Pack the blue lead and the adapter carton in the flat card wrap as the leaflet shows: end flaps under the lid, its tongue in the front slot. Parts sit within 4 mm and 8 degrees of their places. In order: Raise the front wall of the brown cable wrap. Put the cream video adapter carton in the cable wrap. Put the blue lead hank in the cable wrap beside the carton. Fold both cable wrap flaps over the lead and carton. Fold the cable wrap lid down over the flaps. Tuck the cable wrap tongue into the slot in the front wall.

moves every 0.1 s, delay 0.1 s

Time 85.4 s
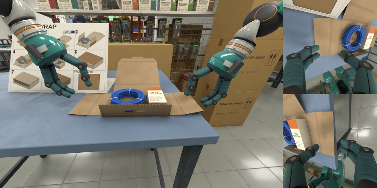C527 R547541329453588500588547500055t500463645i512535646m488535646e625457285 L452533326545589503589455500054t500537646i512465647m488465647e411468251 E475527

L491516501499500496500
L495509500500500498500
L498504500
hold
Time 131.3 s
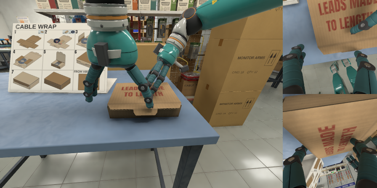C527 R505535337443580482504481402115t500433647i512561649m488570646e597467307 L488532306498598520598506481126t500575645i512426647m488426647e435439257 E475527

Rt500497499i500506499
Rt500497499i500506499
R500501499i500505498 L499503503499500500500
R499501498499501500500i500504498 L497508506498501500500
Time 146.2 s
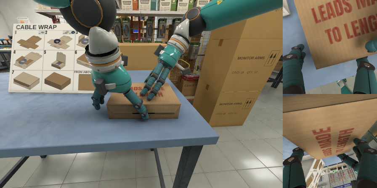C527 R505536334442580484501481402125t500427645i512569647m488570646e599467306 L487546314505595532594506467126t500576645i512426647m488426647e434448259 E475527

R499502495i500498501 L500498505
Rt500514504 Lt500495502
Ri500499501
Ri500499500
Rt500515504
R499502496i500500499 L499498504
R499502497 L499498503t500495503
R499502497t500515504 L500498502
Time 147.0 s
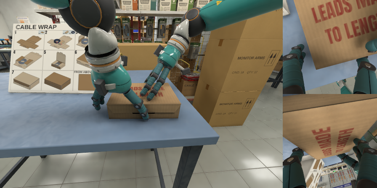C527 R505536334442580484501481402125t500427645i512569647m488570646e599467306 L487546314506594532594506467126t500576645i512426647m488426647e434448259 E475527

R499501497 L500498502t500494503
R499501498498500499500i500500501 L499499502
L499499501
R499501497499499500500 Lt500496501
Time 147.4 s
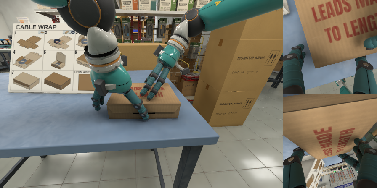C527 R505536335442580484500480402123t500429646i512570646m488570646e599467307 L487546314506594533595505468126t500575646i512426647m488426647e434448259 E475527

Rt500511503
hold
hold
R499501497t500509502i500500499 L499499502t500497501
R499501498 L499499501
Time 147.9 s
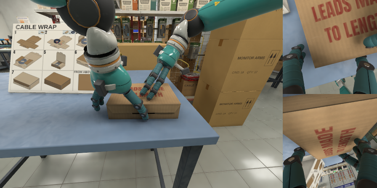C527 R505536335442580483501480402123t500431646i512571647m488570646e598467307 L487546313506594533595505469126t500574646i512426647m488426647e434447259 E475527

Rt500508502 L499499501
R499501499 L499499501t500498501
Rt500506502 L499499500
R500500499i500500501
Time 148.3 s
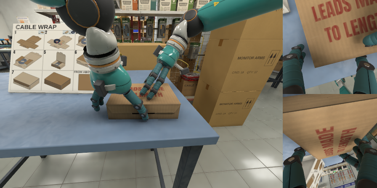C527 R505536335443580483501480402121t500432647i512571646m488570646e598467307 L487546313505594533595505469126t500574646i512426647m488426647e433447259 E475527

Rt500504501
Lt500499500
Rt500503500i500499500
Rt500502501
Rt500501501
R500501500t500501501 L500499500
Rt500501500 L500499499
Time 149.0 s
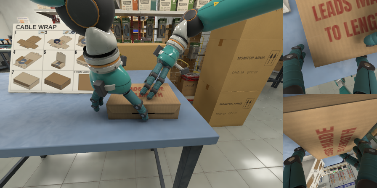C527 R505536335443580483501479402122t500431647i512570647m488570646e598467307 L487546313505594533595505470126t500574646i512426647m488426647e433447259 E475527

R499501501 Lt500499500
R499500502t500500499 L499500499
Rt500499499 L500500498t500501500
R500500502t500498500 L500500498
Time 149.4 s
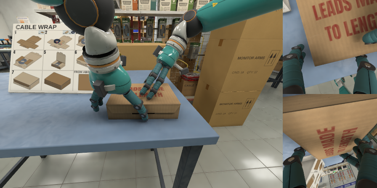C527 R504537336443580482501479402122t500431646i512571646m488570646e598468307 L486546312505594533595505470126t500573646i512426647m488426647e433447259 E475527

R500500502t500498500 L500500497
R500500502t500498500 L500500497
hold
L500500499
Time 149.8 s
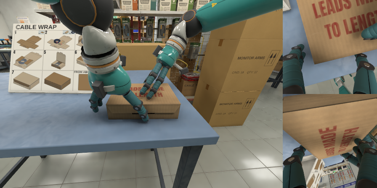C527 R504536336443580482501479402125t500429646i512571646m488570646e597468307 L487545311505594533595505470126t500575646i512426647m488426647e433446259 E475527

hold
hold
R506486504 L501489482501501500500e497483495
R513472508501500500500 L501478464502501500500e492469488
R518465506 L499468461503501499500e487465482
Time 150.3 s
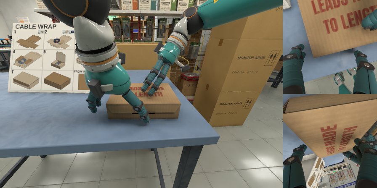C527 R506532337443580482501479402125t500428646i512571646m488570646e598467307 L487542306505594534595506470126t500575646i512426647m488426647e433443258 E475527

R520467503 L496463466503502499500e484466478
R521469502500500500500 L490460474503502499500e480467475
R520469502 L486459481503502499500e478469472
R516475502 L487465487e482475475
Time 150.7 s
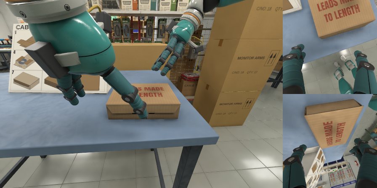C527 R515518339443580484501481402125t500428646i512571646m488570646e605460303 L484526293508592539594506468126t500575646i512426647m488426647e426428248 E475527

R511480501 L490473492501501500500
R507490501 L494486495
R503494501 L497492498
R501498501 L499497500500500500500
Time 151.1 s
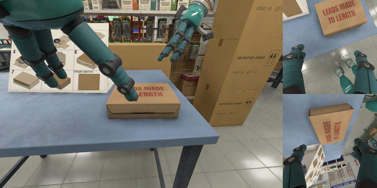C527 R519511340443580484501481402125t500428646i512571646m488570646e608456300 L480516290508591540594506467126t500575646i512426647m488426647e420420240 E475527

L500499500
hold
hold
hold
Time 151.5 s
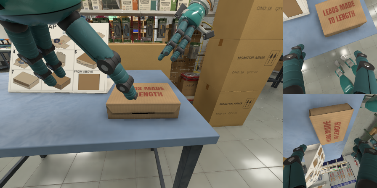C527 R519511340443580483501480402125t500428646i512571646m488570646e608456300 L480515290508591540594506467126t500575646i512426647m488426647e419420239 E475527

hold
hold
hold
hold
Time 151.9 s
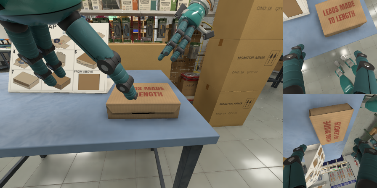C527 R519511340443580483501480402125t500428646i512571646m488570646e608456300 L480515290508591540594506467126t500575646i512426647m488426647e419420239 E475527

done
